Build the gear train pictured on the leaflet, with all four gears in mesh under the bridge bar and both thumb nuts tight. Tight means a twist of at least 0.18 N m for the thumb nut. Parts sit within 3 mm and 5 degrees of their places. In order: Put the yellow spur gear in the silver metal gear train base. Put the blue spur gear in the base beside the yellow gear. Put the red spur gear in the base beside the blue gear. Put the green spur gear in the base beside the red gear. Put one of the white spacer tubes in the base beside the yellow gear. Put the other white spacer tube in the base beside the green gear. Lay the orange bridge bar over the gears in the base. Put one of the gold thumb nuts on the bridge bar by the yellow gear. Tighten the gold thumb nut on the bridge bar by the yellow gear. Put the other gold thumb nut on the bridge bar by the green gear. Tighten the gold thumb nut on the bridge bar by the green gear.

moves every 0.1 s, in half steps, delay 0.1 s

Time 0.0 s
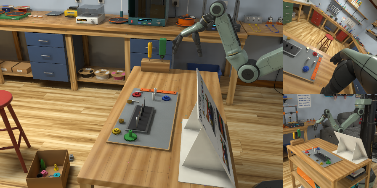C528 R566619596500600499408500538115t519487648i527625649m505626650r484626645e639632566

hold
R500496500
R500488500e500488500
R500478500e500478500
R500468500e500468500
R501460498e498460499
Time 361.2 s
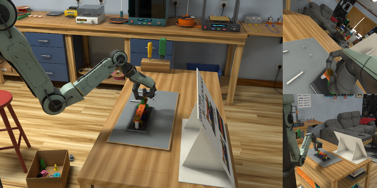C528 R510666554501600500600499508002t510540629i537570630m508554584r487551574e411645510

Rt506503499i495496498
Rt507503498i494496497
Rt508503498i493496497
Rt509503498i494496497
Rt509504497i494496497
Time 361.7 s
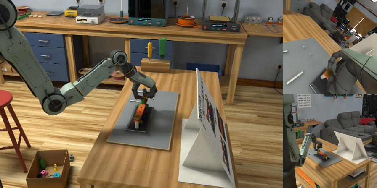C528 R511666554501600500600499508007t515537629i531573631m508554584r487551574e411645510

Rt509505497i495495497
hold
Rt503499500i498500500
Rt502498500i499502500
Rt502497499i500504499
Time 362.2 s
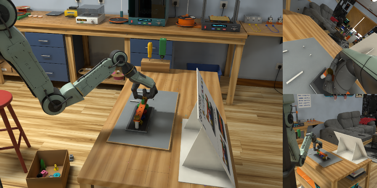C528 R510666554501600500600499508010t524536629i524576631m508554584r487551574e411645510

Rt499498499i501503499
Rt493499500i507501500
Rt487502500i512497500
Rt485504500i513495500
Rt490505500i507494500
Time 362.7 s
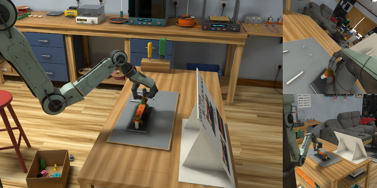C528 R510666554501600500600499508013t517534629i531578630m508554584r487551574e411645510

Rt498506500i501494499
Rt504507499i497493498
Rt505507499i495493498
Rt505504499
Rt505503499i496496498
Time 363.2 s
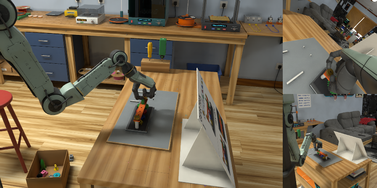C528 R510666554501600500600499508002t510541629i536570630m508554584r487551574e411645510

Rt507503499i496496498
Rt508503498i495497497
Rt509503498i494497498
Rt509503497i494497497
Rt508504497i494496497
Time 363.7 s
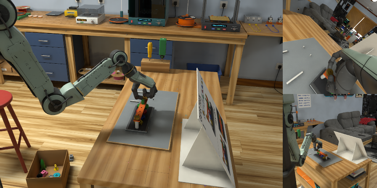C528 R510666554501600500600499508007t517537629i530573631m508554584r487551574e411645510

Rt507505498
Rt506505498i498495498
Rt503499500i499501500
Rt502497499i499504500
R499500502t501497499i499504500
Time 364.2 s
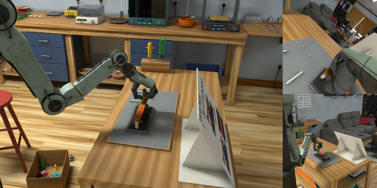C528 R510666554501600500600499508010t524535629i524576630m508554584r487551574e411645510

Rt495499500i504502500
Rt489501500i510499500
Rt485503500i514496500
Rt488504500i510494500
Rt495505500i504494499
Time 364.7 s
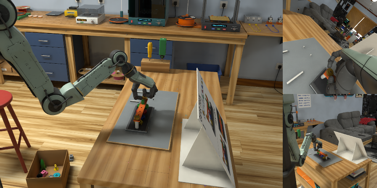C528 R510666554501600500600499508011t514535628i534577630m508554584r487551574e411645510

Rt502507499i498493498
Rt505508499i495493498
Rt505505499
Rt505503499
Rt506503499i496496498
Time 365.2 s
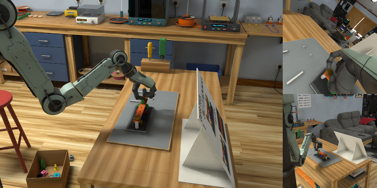C528 R510666554501600500600499508001t510541629i536570630m508554584r487551574e411645510

Rt507502499i495497498
Rt508502498i494497497
Rt509503498i494497498
Rt509504498i494496498
Rt508504498i495496498
